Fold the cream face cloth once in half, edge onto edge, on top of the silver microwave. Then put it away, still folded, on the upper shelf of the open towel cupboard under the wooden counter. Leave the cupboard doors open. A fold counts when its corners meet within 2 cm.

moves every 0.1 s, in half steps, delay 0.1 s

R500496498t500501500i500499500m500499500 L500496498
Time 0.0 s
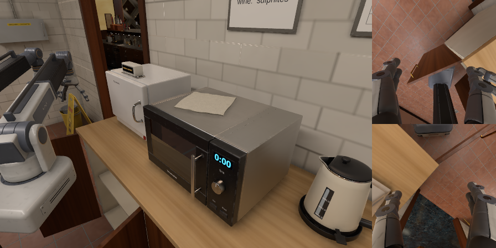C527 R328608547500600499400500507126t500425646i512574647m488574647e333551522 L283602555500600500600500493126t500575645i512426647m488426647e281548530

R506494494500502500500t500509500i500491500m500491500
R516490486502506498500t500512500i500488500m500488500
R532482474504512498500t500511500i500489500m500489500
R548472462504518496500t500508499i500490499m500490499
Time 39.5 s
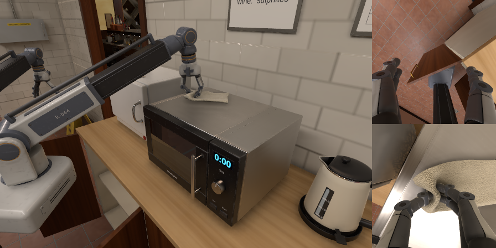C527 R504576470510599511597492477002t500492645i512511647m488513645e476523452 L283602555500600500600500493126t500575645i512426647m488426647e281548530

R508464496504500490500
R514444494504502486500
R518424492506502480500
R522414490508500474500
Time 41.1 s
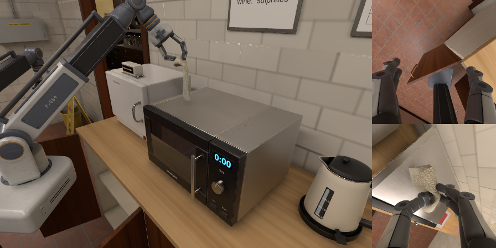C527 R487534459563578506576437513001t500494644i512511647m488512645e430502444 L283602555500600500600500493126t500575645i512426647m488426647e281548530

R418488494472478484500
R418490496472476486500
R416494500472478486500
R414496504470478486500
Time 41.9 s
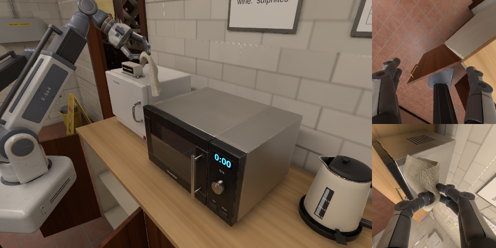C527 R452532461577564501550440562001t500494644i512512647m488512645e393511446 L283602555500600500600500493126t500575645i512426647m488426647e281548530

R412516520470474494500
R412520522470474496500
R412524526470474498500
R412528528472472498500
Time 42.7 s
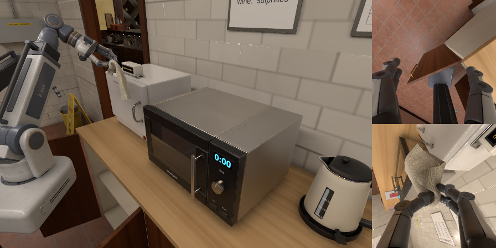C527 R415544473579561505516471594000t500494644i512512647m488512645e363524452 L283602555500600500600500493126t500575645i512426647m488426647e281548530

R416546532472470504500
R418550532474470506500
R420552530474470506500
R422554530474470508500
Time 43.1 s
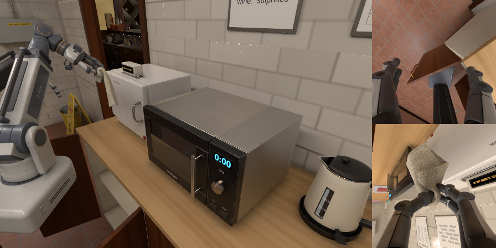C527 R397554480576565509497490599000t500494644i512512647m488512645e351531455 L283602555500600500600500493126t500575645i512426647m488426647e281548530

R424556528474470508500
R426558526476470510500
R428560524476470510500
R430562522476468510500
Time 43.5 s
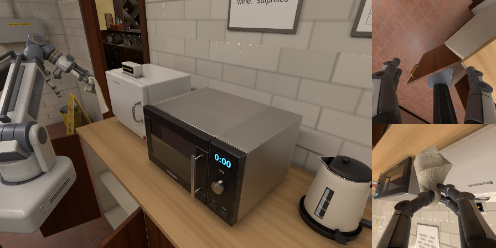C527 R381567487570570513476507597000t500494644i512512647m488511645e342538458 L283602555500600500600500493126t500575645i512426647m488426647e281548530

R430562522476468512500
R432562520478468512500
R436564518478468512500
R438566514478468514500
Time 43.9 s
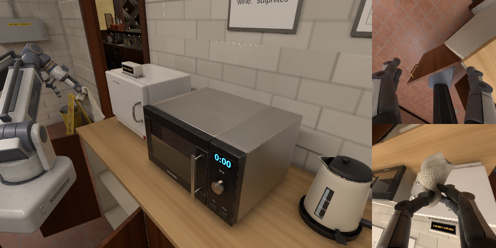C527 R367581492562577515454520586000t500494644i512512647m488511645e335545461 L283602555500600500600500493126t500575645i512426647m488426647e281548530

R440566512478468514500
R440566512480468514500
R442568510480468514500
R444568508482468516500
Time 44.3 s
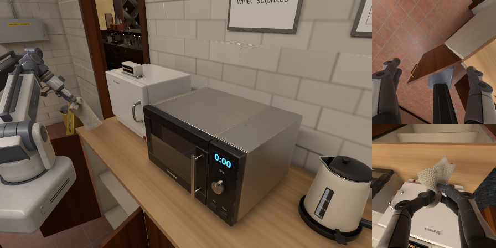C527 R354596495551585515434527570000t500494644i512512647m488511645e330553464 L283602555500600500600500493126t500575645i512426647m488426647e281548530

R448568504482468516500
R448568502482466516500
R450570500482466518500
R452570500482468518500
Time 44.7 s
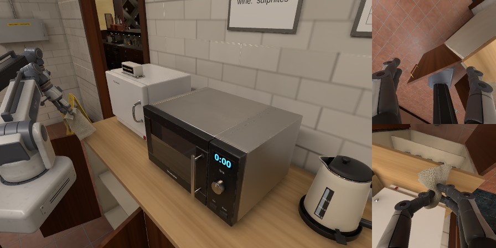C527 R342611496538592513417527549000t500494644i512512647m488511645e328562465 L283602555500600500600500493126t500575645i512426647m488426647e281548530

R454570498484468518500
R454570496486466518500
R458570494486466518500
R460570494486468520500
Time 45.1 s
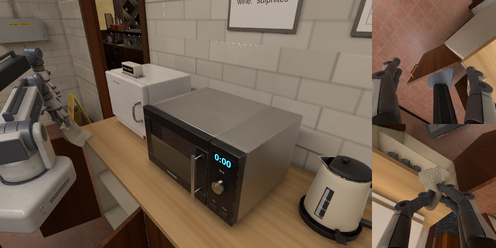C527 R332627496523597510405520525000t500495644i512512648m488511645e327572467 L283602555500600500600500493126t500575645i512426647m488426647e281548530

R460570492486468520500
R462568490488468520500
R466562490490470518500
R474552490492474516500
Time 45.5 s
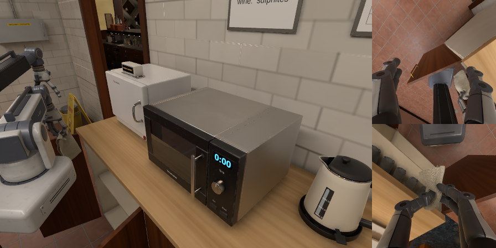C527 R323642494508600504400508502000t500495644i512512648m488511645e327582468 L283602555500600500600500493126t500575645i512426647m488426647e281548530

R482538492494482512500
R488524494496488510500
R494510496
hold
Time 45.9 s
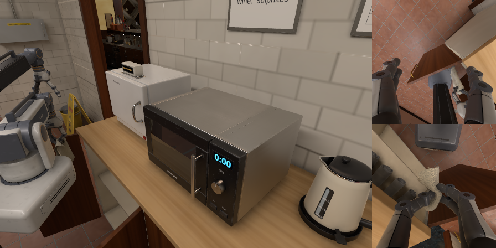C527 R320650493500600500400500490000t500495643i512512648m488511645e328587469 L283602555500600500600500493126t500575645i512426647m488426647e281548530

hold
hold
hold
R502498498
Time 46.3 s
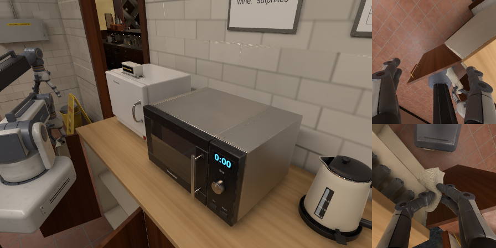C527 R319650493500600500400500490000t500495643i512512648m488511645e328587469 L283602555500600500600500493126t500575645i512426647m488426647e281548530

hold
R502498498
hold
R500498498500498500500
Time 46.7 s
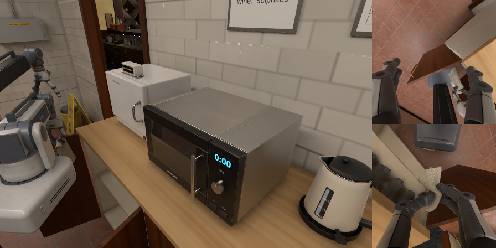C527 R320650493500600500400500490000t500495643i512512648m488511645e329587469 L283602555500600500600500493126t500575645i512426647m488426647e281548530

hold
hold
hold
hold
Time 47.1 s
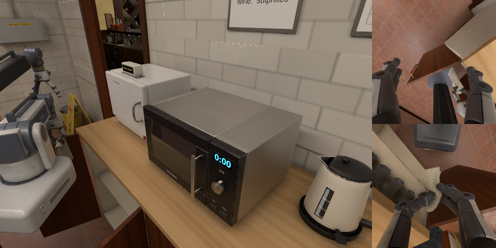C527 R320650493500600500401500490000t500495643i512512648m488511645e329587469 L283602555500600500600500493126t500575645i512426647m488426647e281548530

hold
hold
hold
hold
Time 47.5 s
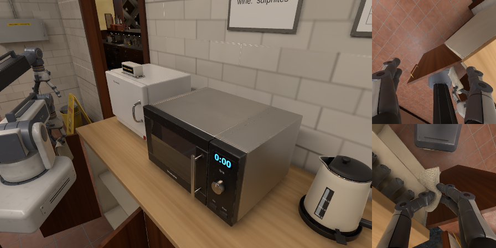C527 R320650493500600500401500490000t500495643i512512648m488511645e329587469 L283602555500600500600500493126t500575645i512426647m488426647e281548530

hold
hold
hold
R500502498 L500502498
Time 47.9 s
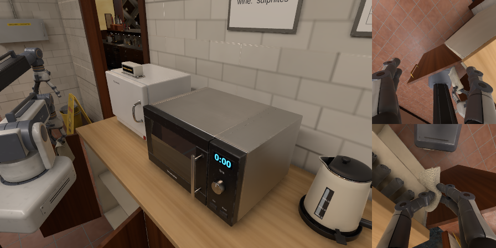C527 R320650493500600500401500490000t500495643i512512648m488511645e329587469 L283602555500600500600500493126t500575645i512426647m488426647e281548530

R500508498e500510502 L500508498e500512500
R500516498e500520502 L500516498e500520500
R502524498e500526502 L500524498e500526500
R502530500e500532502 L500530498e500532500
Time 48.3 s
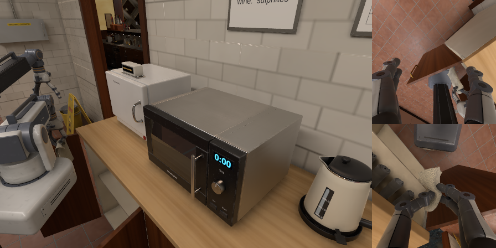C527 R320653493500600500401500490000t500495643i512512648m488511645e329590469 L283605555500600500600500493126t500575645i512426647m488426647e281551530

R500538500e500540502 L500538498e500540500
R500546498e500548502 L500546498e500548500
R500550498e500552502 L502550498e500552500
R500552498e500552502 L502552498e500552500
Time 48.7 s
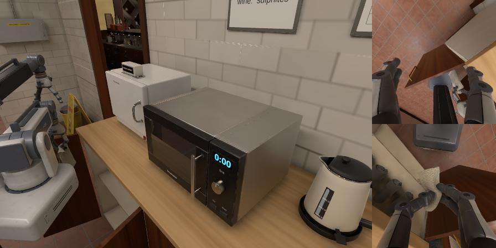C527 R320662493500600500401500490000t500495643i512512648m488511645e329600469 L283614555500600500600500493126t500575645i512426647m488426647e281561530

R500542498e500544502 L500542498e500544500
R500536498e500540502 L500534498e500538500
R500540498e500544502 L500538498e500542500
R500544498e500546502 L500542498e500546500
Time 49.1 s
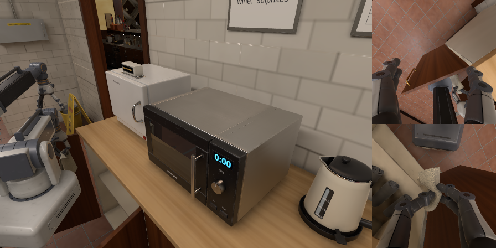C527 R320672493500600500401500490000t500495643i512512648m488511645e329609469 L283624555500600500600500493126t500575645i512426647m488426647e281570530

R500546498e500548502 L500546498e500548500
R500542498e500544502 L500542498e500546500
R500542498e500544502 L500542498e500544500
R500540498e500542502 L500540498e500542500
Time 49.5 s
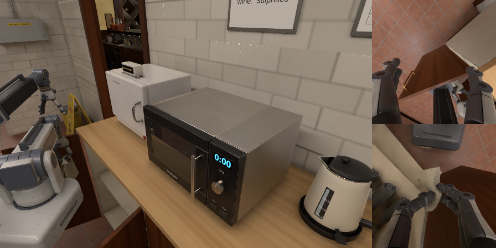C527 R320682493500600500401500490000t500495643i512512648m488511645e329619469 L283634555500600500600500493126t500575645i512426647m488426647e281580530

R500538498e500542502 L500538498e500542500
R500542498e500544502 L500540498e500544500
R500544498e500546502 L502544498e500546500
R500540500e500542502 L502538498e500542500
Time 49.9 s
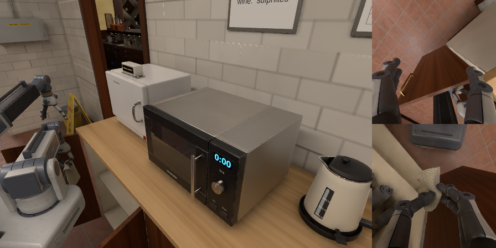C527 R320691493500600500401500490000t500495643i512512648m488511645e329628469 L283643555500600500600500493126t500575645i512426647m488426647e281589530

R502540500e500542502 L500538498e500542500
R502542498e500544502 L500542498e500544500
R500542498e500542502 L500542498e500544500
R500534498e500538502 L500534498e500538500
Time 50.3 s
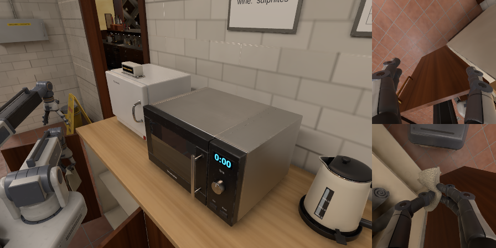C527 R320700493500600500401500490000t500495643i512512648m488511645e329637469 L283652555500600500600500493126t500575645i512426647m488426647e281598530

R500536498e500540502 L500536498e500540500
R500540498e500544502 L500540498e500544500
R500544500e500546502 L500542500e500546500
R500544500e500546502 L500544500e500546500
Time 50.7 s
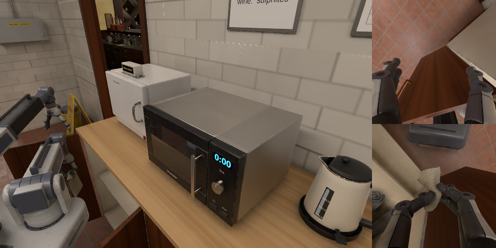C527 R320709493500600500401500490000t500495643i512512648m488511645e329646469 L283661555500600500600500493126t500575645i512426647m488426647e281607530

R500546498e500548502 L500546498e500548500
R500542498e500544502 L500542498e500546498
R500542498e500546502 L500542498e500546500
R500544500e500546502 L500544498e500546500
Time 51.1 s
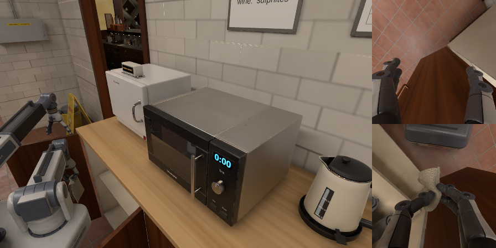C527 R320718493500600500401500490000t500495643i512512648m488511645e329656469 L283671555500600500600500493126t500575645i512426647m488426647e281617530

R500540498e500542502 L502540498e500542500
R500538498e500540502 L502538498e500540500
R500536498e500538502 L500534498e500538500
R500536500e500538502 L500534498e500538500
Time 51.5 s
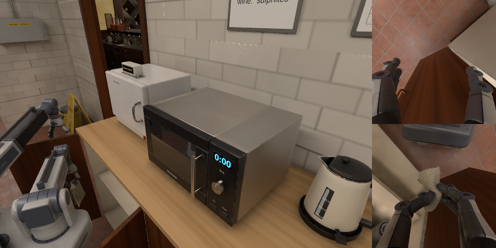C527 R320727493500600500401500490000t500495643i512512648m488511645e329665469 L283680555500600500600500493126t500575645i512426647m488426647e281626530

R500532500e500536502 L500530498e500534500
R500524498e500530502 L500526500e500530502
R500516498 L500518500
R500510500e500512502 L500510498e498514500
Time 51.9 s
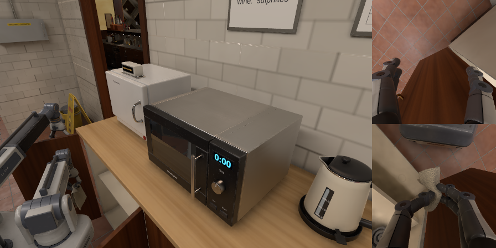C527 R320734493500600500401500490000t500495643i512512648m488511645e329671469 L283686555500600500600500493126t500575645i512426647m488426647e281632531

hold
hold
hold
R500498498
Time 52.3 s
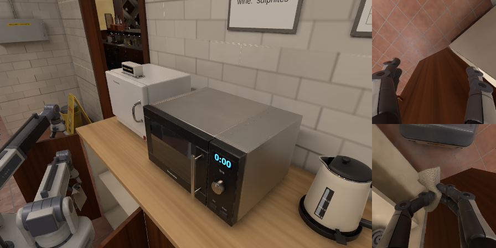C527 R320735493500600500401500490000t500495643i512512648m488511645e329672469 L283687555500600500600500493126t500575645i512426647m488426647e281632530

hold
hold
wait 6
R502498500
R508492504500500496500
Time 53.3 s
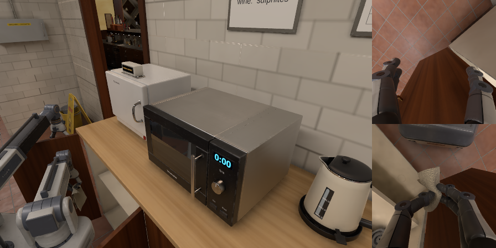C527 R320735493500600500401500490000t500495643i512512648m488511645e329672469 L283687555500600500600500493126t500575645i512426647m488426647e281633530

R514484508500502492500
R526472516502504486500
R538462522504504480500
R550452530504506474500
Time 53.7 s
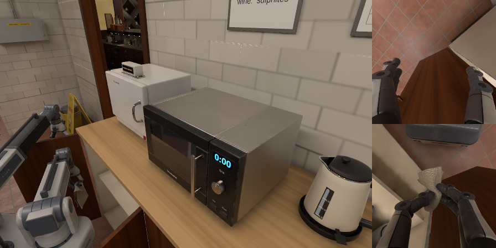C527 R325730496509600501401509492000t500495644i512512648m488511645e328668472 L283687555500600500600500493126t500575645i512426647m488426647e281633530

R556444536506508472500
R560444536506508470500
R562450534506508468500
R564458532506508466500
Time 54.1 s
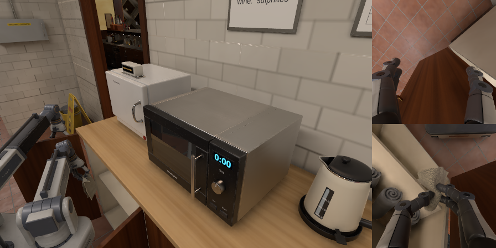C527 R338719504530595504405530499000t500494644i512512647m488511644e328661478 L283687555500600500600500493126t500575645i512426647m488426647e281633530

R564468528504508464500m500481491
R566480522504506464500
R568488518504506464500
R568492516504506464500
